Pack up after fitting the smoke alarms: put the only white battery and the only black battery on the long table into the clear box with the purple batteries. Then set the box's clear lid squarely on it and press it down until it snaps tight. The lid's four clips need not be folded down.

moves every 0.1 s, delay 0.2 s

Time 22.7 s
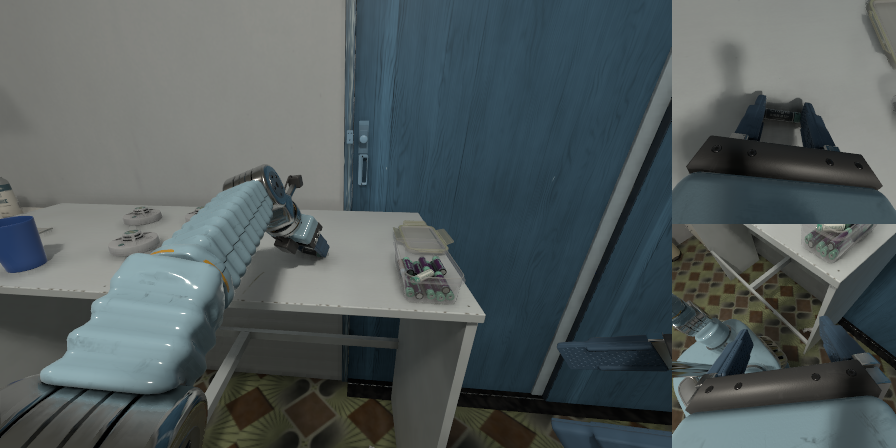C521 R556560297443563552565496576094e584561196 L486561382531572562589500455049e466539269

L538478484501517499500
L545484483501519499500
L548487483501521498500e498502509
L548486483501521498500e501503513
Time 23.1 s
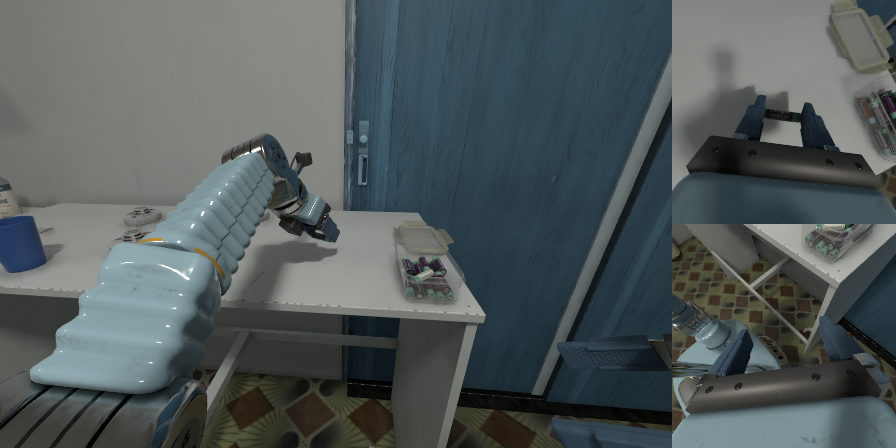C521 R556560297443563552565496576094e584561196 L496551377541571557581500441049e466539270

L547485483501521498500e505505517
L549485482501521499500e510506519
L548489482501522499500
L547493482501521498500
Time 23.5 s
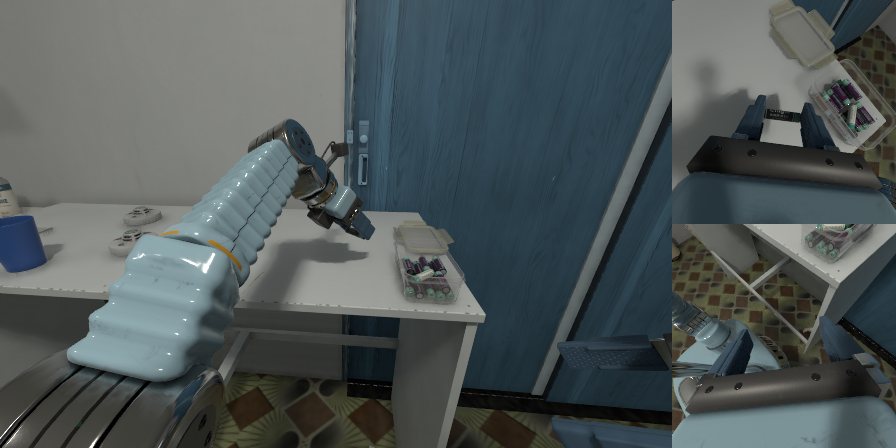C521 R556560297443563553565495576094e584561196 L515546371556570544562500421049e468541276

L544498483500520498500
L539500484500518498500
L529501488500514499500
L519501492501509499500
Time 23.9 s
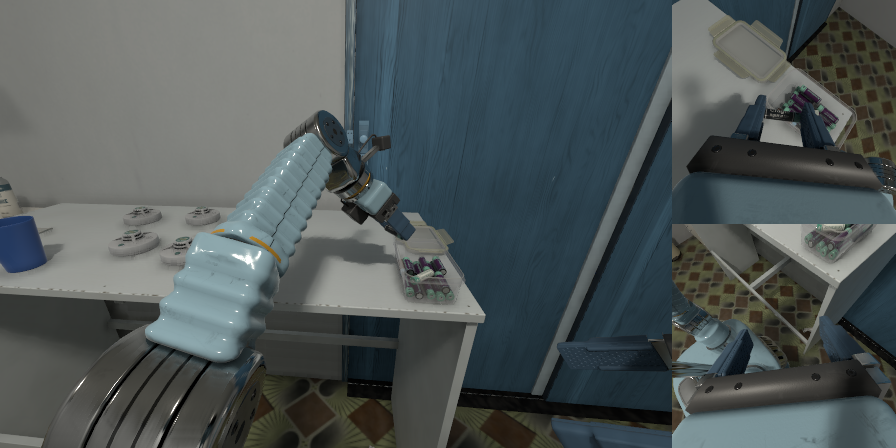C521 R556560297443563553565495576094e584561196 L533544364567569528538500408049e473544284

L509500495501505499500
L503499497
L500498498
L500499499
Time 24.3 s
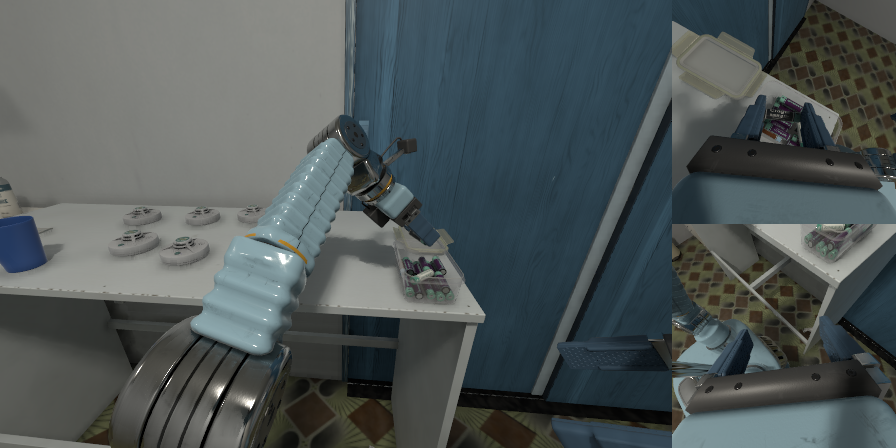C521 R556560297443563553565496576094e584561196 L541545362570568520527501404049e475546285

hold
hold
hold
hold
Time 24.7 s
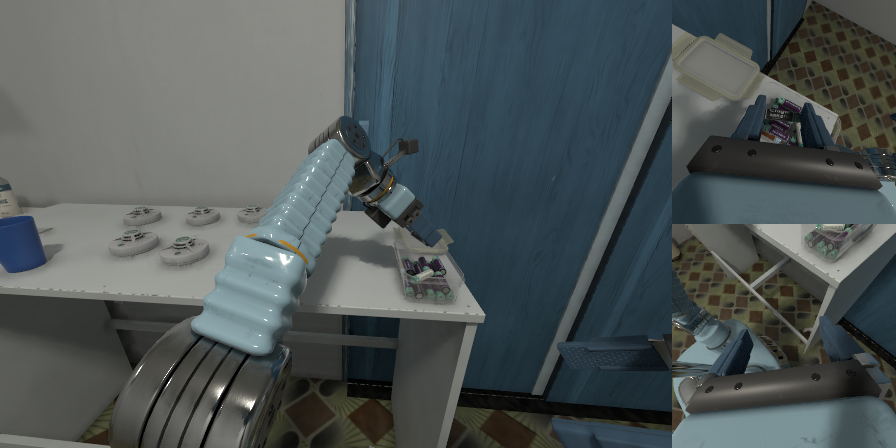C521 R556560297443563552565496576094e584561196 L541545362570568520527500404049e475546285

L498498499
hold
L497498499
L498498499
hold
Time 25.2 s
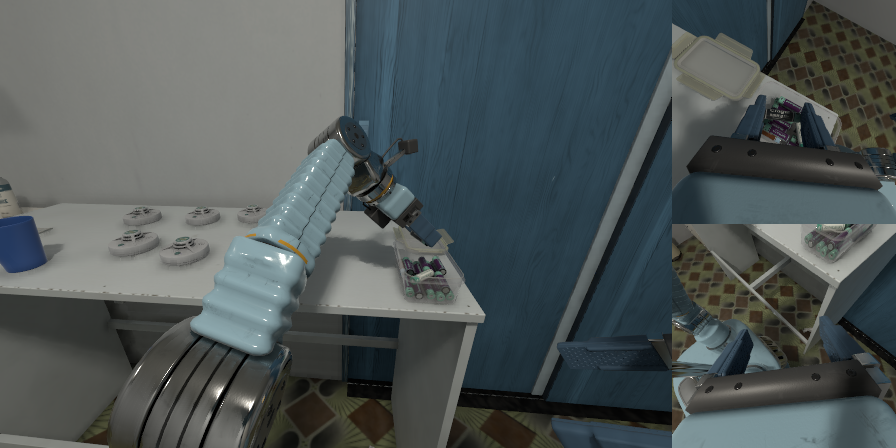C521 R556560297443563552565496576094e584561196 L541545362570568520527500404049e475546285

hold
L501506500
L502514500
L503518500
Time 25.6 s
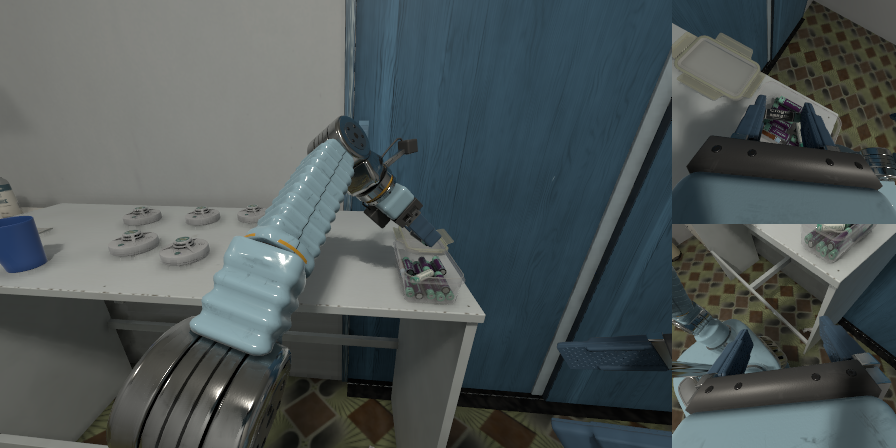C521 R556560297443563552565496576094e584561196 L541546362570568520527500404049e475546285

L501517500500500500500
L500515499
L499512499500500500514
L499506499500500500506
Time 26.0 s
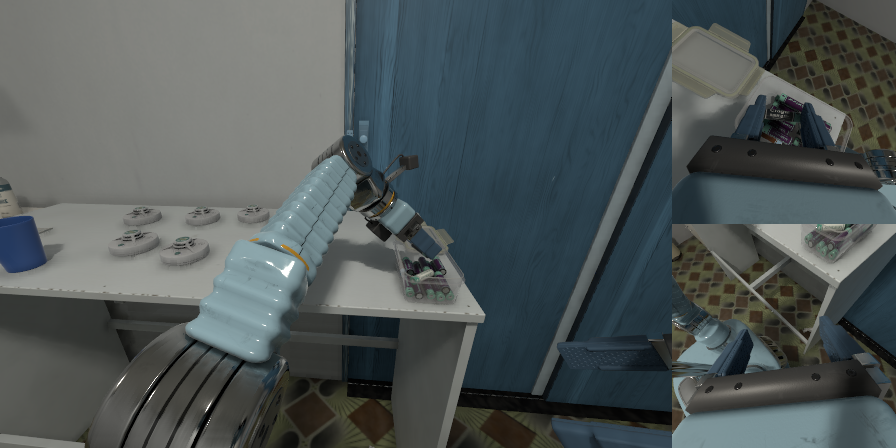C521 R556560297443563552565496576094e584561196 L542554362570568520527500404049e475544281

L499502499
hold
hold
hold
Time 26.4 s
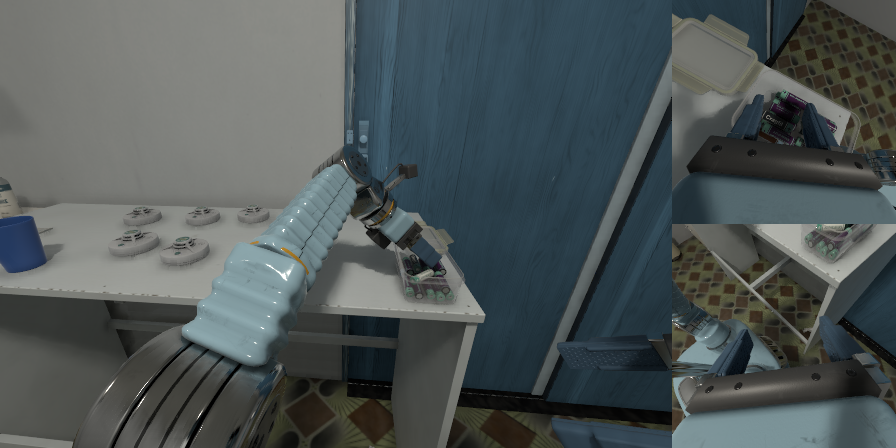C521 R556560297443563552565496576094e584561196 L542556362570568520527500404055e475544280

R502501510504499498497 L498486499
R506503522508498496492 L495474499
R510505535512497493500 L483468500500497500500
R513506543514497492495 L469471502500495500505
R514506547516497491500 L455477503500492499500
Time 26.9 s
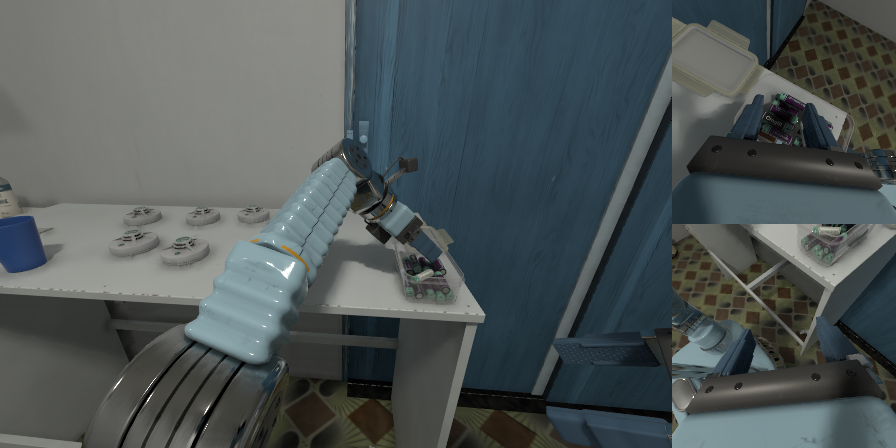C521 R558561302444561555563489577086e586560199 L541550362570568520527500404055e475545283

R514506550517497490495e515493523 L447483503500491499516
R514505549518496490500 L443489503501491499500
R513504549518496490495 L441492503501491500510
R513503548518497490500 L440493503500491500500
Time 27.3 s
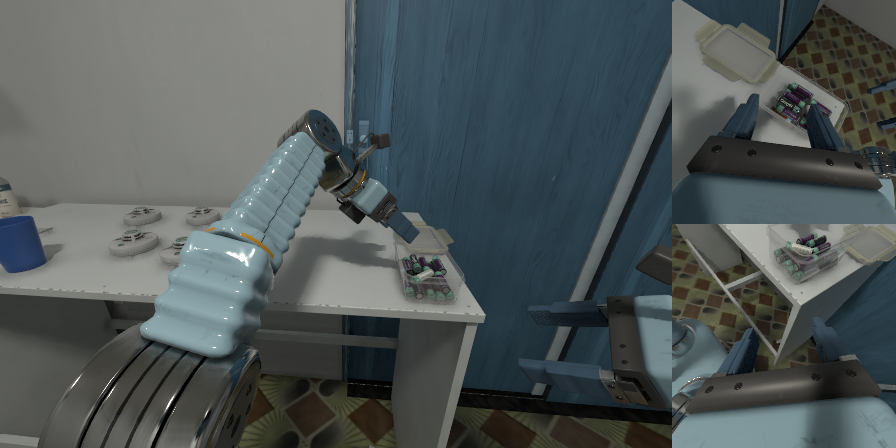C521 R563564321448556565557465575076e591556208 L524542363568567528537500407072e466541279

R512501548518497490495 L442493503500491500508e470495490
R512500546518497490500 L446494503500492500500
R511500546518496490495 L452495502500493500504
R510499545518496490500 L463495501500495500500
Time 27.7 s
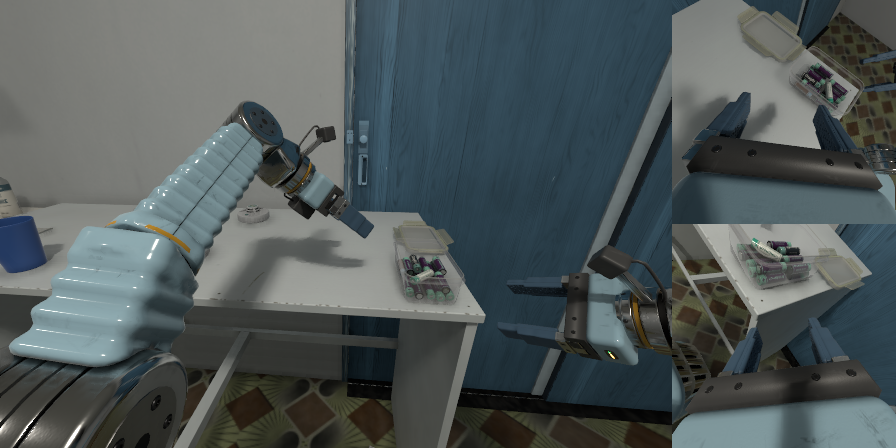C521 R569565340451546574547442567066e595554219 L502540365565567536548500412090e454538273

R510499544518497491495e516501532 L475497501500496500500
R509498542518497491500 L486498500
R509497541518497491495
R508497540518496490500 L499498499
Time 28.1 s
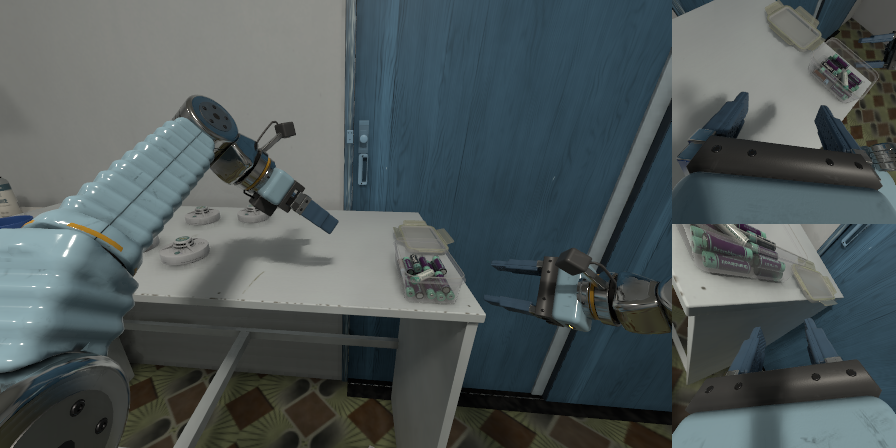C521 R573566357451534580535423554056e601554232 L489539366563566540554500416094e449538272

R507497539518496490495
R506497538519496490500
R506497537518497491495
R505497535518497491500
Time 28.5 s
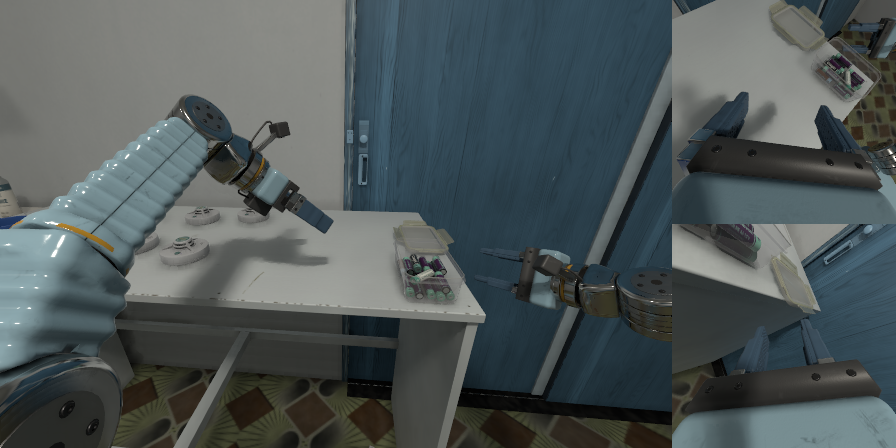C521 R575566373450521584521409535046e609559245 L488539366563567541554500416094e449538272

R504497534517497491496
R503498531516497491500
R502498527514497492500
R501498519511498494500
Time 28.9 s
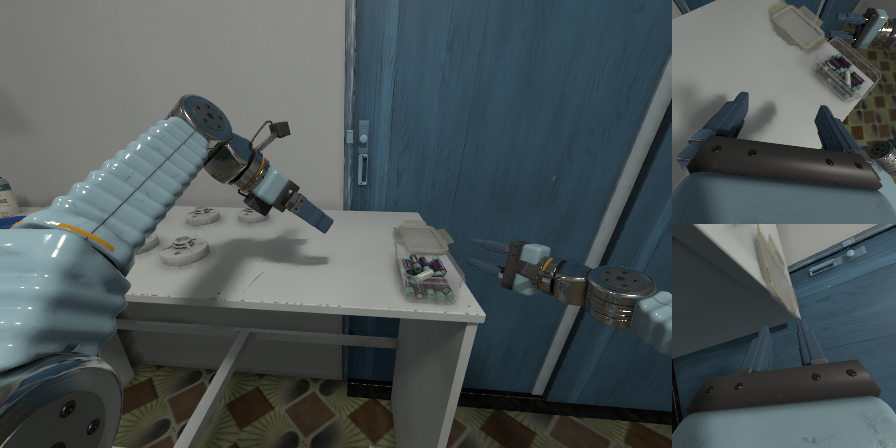C521 R577565386448508585508401514037e618570259 L488539366563567541554500416094e449538272

R500498513508498496500
R499498506505499498500
R499498502502500499503
hold
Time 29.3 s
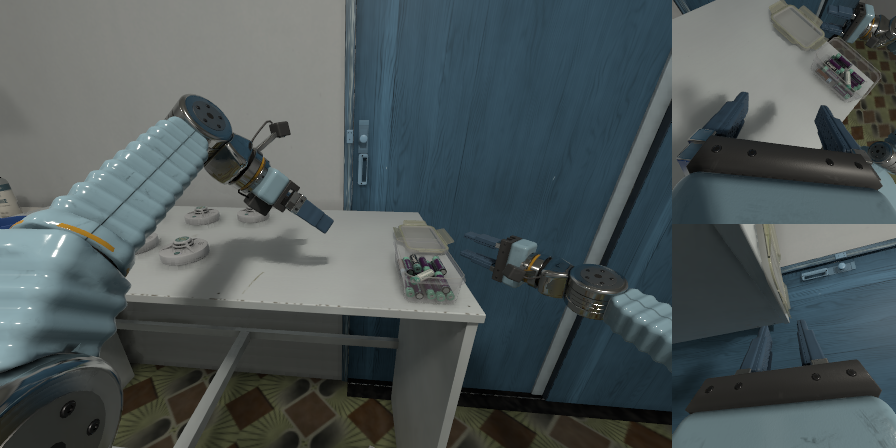C521 R578565394445500584501400501037e622578267 L488539365563567540554500416094e449538272

R499498499500500500495
hold
hold
hold
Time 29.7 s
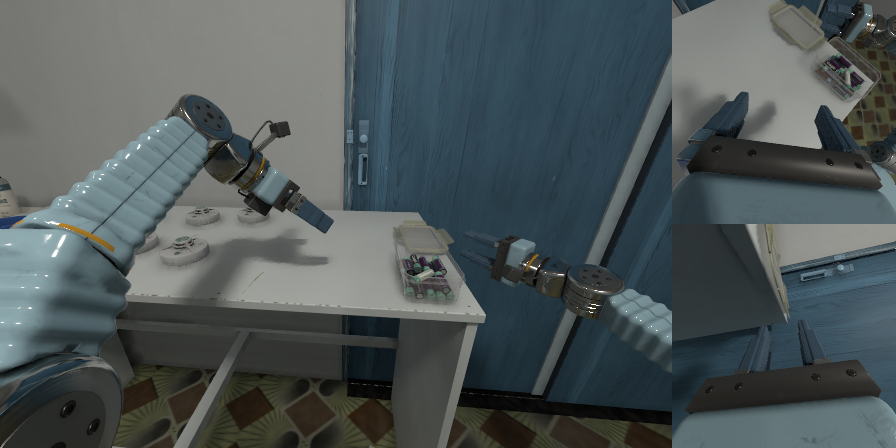C521 R578565394445500584500400500035e622578267 L488539365563567540554500416094e449538272

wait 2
R498497498
R498496498 L499499498
hold
L499499499
hold
